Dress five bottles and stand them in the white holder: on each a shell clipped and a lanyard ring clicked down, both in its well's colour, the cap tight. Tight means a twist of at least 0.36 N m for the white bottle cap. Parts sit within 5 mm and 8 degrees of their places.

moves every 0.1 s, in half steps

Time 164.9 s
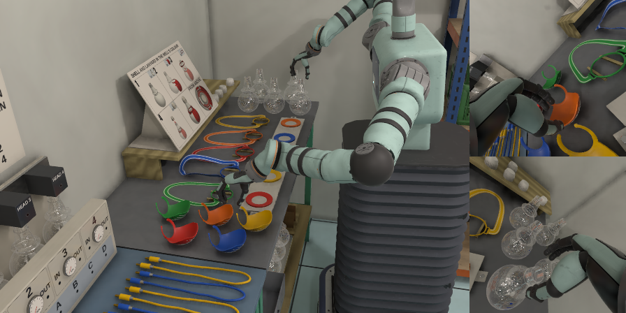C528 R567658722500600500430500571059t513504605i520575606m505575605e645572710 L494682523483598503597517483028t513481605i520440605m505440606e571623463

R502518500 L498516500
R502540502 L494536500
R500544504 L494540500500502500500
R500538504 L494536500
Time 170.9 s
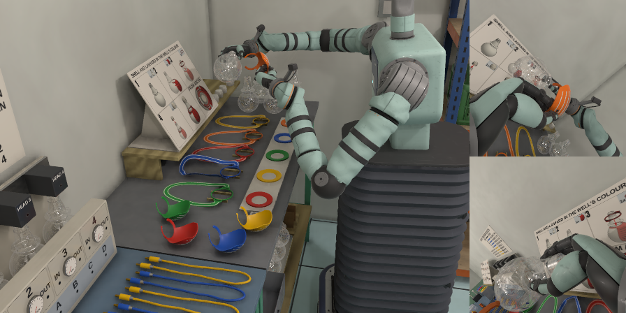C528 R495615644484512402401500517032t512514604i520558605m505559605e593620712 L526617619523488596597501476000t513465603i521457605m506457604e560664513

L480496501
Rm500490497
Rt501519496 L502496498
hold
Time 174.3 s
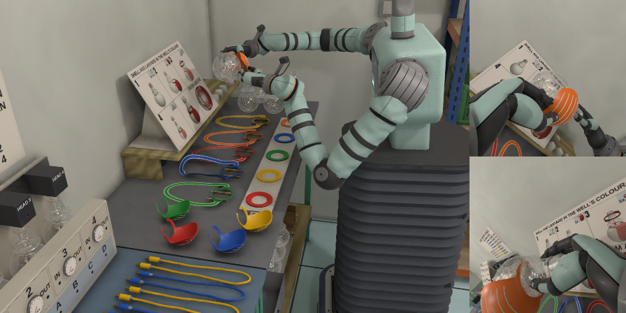C528 R495615644483512402402500517031t513516604i520559605m506560605e593619712 L510618621485491599599494514000t513467603i520456605m506456605e564668531

Lt501501500i501498500m500498500
L502496500t501501500i501497500m500497500
Lt501501500
L502496496
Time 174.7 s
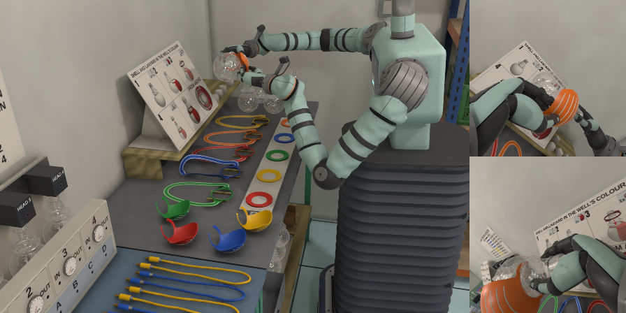C528 R495615644483512402402500517031t513516604i520559605m506560605e593619712 L510618621485491599599494514003t513470603i521454605m506453605e563668531

L503498490
L505498482
Rt501522495i499489498m499486495 L505498478
Rt501518496i499492498m499489495 L506498474t500499500
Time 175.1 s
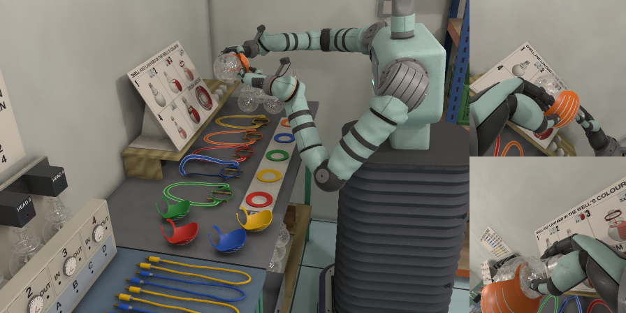C528 R496615643483512402401500517031t513514605i520558605m505559605e593619712 L510618619485491599599494514005t513470603i522452605m506452605e564669528

R502496498502498502500m500489496 L508500470t500498499
R506498504512492507500m500489496 L508500464m500501499
R511500511519486513500 L507500458498500502500t499500500i499498500m500498500
R521506523527480518500 L504508444488500503500t499502501e492488431
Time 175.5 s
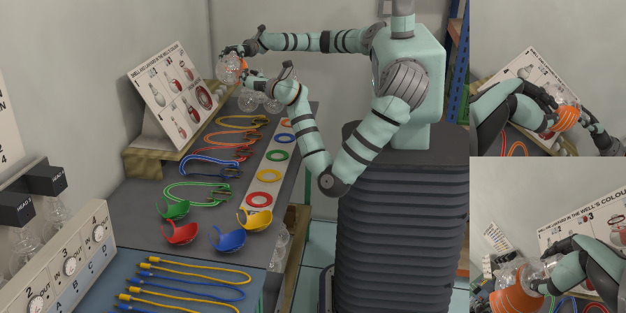C528 R497616645488519403401494511032t513514605i520558605m505559605e593622711 L511618611485492599599495514003t513468603i521453605m506452604e566669521

R532514538533476518500 L501518428478500505500t499503502e486474405
R543520547535472520500t501521495i499491498m500488496 L498526410469502508500i499498500
R555528554537468522500t502524494i499490497m500487495 L498532398463502512500
R563534556541466523500t502526493i498489497m500486494 L501540390459502513500t500501500
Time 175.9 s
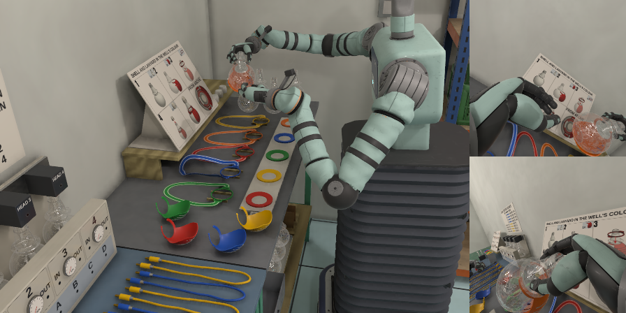C528 R506622655503543410403479487031t513514604i520557605m506559605e597625712 L511625592485513598599504514009t512471604i520450605m506450605e565662496

R567538556541466521500e524510505 L501544386457502513500m499499500e535414358
R569542554541466521500 L501548386455502515500
R569546550541466521500 L503550386455502517500
R571544547539466518500 L503550386455502517500
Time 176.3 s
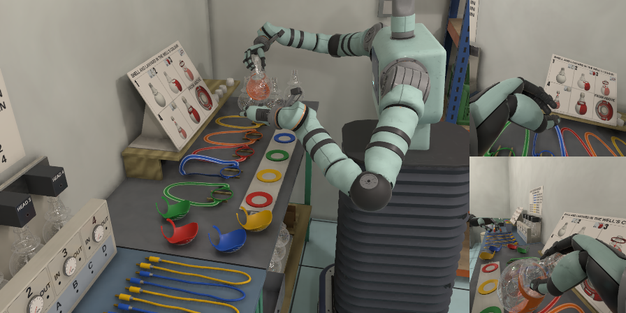C528 R521633668513570430415472456031t513514604i520557605m506558604e605626715 L511637567483543589598519509010t512472604i520449605m505449605e577642468

R573544547541466519500 L503552386455502515500
R573544545541466521500 L505554388455502515500
R573544543541466521500 L505554388457500517500
R572542541539466518500 L503552388459500517500
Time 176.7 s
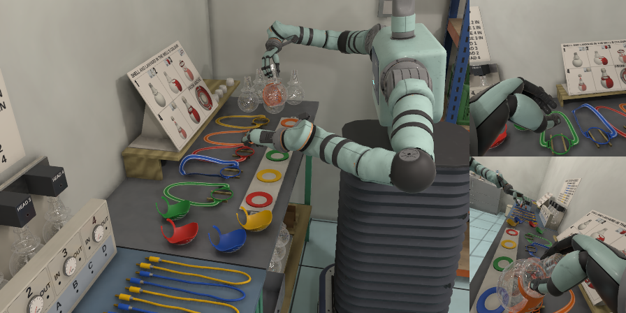C528 R535642678514588454431476432031t513514604i520557605m506558604e616624718 L512649545478565573595531500010t512472604i520449605m505449605e592622454

R570540538537468518500 L505554388459500517500
R560538536535470516500 L503556388459500517500
R550538531531472516500 L503554388459498515500
R539536522529476514500 L501552394463498516500
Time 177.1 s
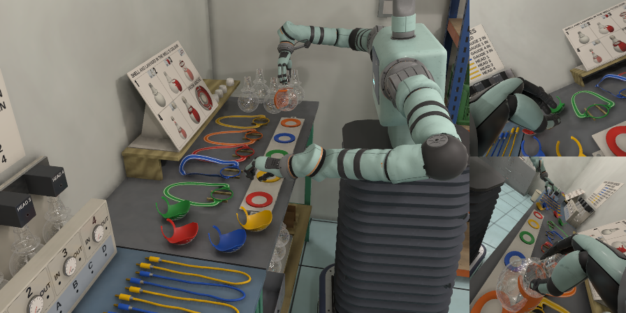C528 R550653689507599485454490412030t513515604i519557605m506558604e627622719 L512663516468582547590543487010t512472604i520449605m505449605e603614451

R527538516525480512500 L500550402465498516500
R516540507517486509500 L498548412469496514500
R508540501510492505500 L497544424473494512500
R502538500t502523495i499492498m499488496 L492542441473494510500
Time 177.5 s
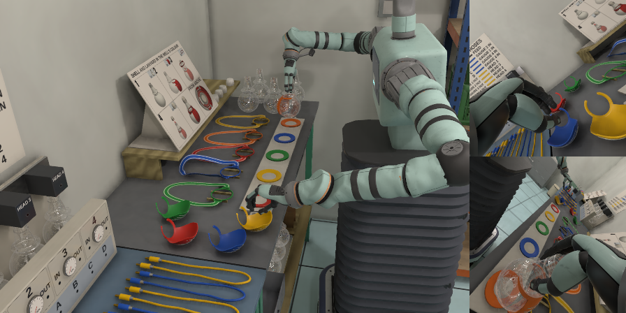C528 R553662691501600499464499407030t513515604i519557605m506558604e630626718 L511673498459586529585548479010t512472604i520449605m505449605e611620452

R502532500t501518497i500494499m499490497 L489542457477494511500
R502516500t501518496 L485540479486494507500
L486532497494496504500
Ri499493498 L492516501
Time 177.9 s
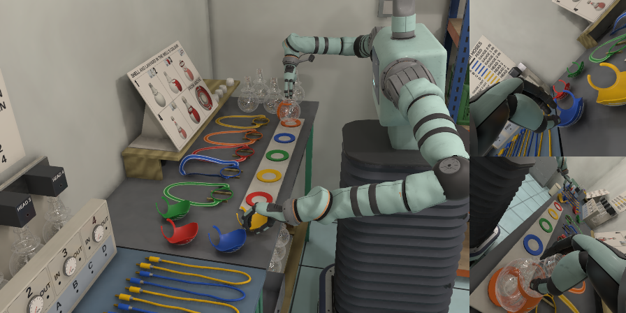C528 R553668691501600500465500406031t513515605i520557605m506559605e630629717 L507683490452587515583550476010t512472604i520449605m505449605e611630454

L498502500498500500500
L502498500
hold
R502498500
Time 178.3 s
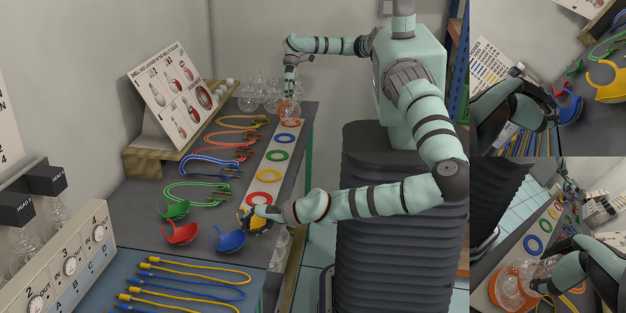C528 R553668691501600500465500406031t513515604i520557605m506559605e630629717 L507684490452587514583550475010t512472604i520449605m505449605e610630454

hold
R502498502
hold
hold
hold
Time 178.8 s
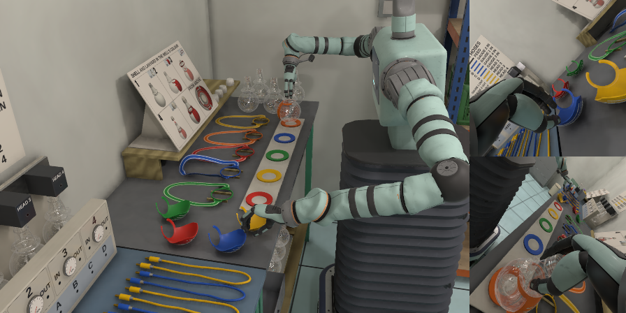C528 R553668692501600500465500406031t513515604i520557605m506559605e630629717 L507684490452587514583550475010t512472604i520449605m505449605e610630454

R502504500496500498500 Lt500506500i500493500m500494500
R500510502492500496500 Lt500509500i500491500m500491500
R500512502492500496500
R500510500494500496500
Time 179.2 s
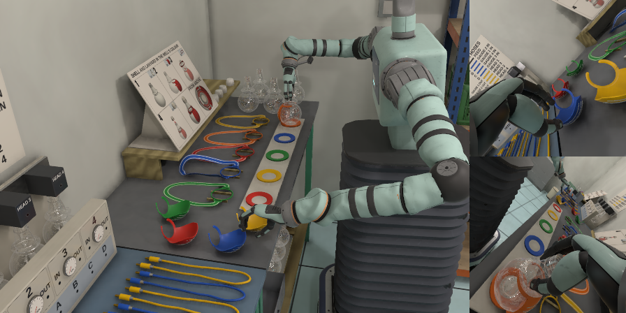C528 R553670692503600495465497407031t513515604i520557605m506559605e629631717 L507684490452587514583550475024t512479604i520442605m505442605e610630454

R502506500
R502506500t501519496m499488496
R502506500t501522495i499492498m499487495
Rt501525494i499490498m499486495
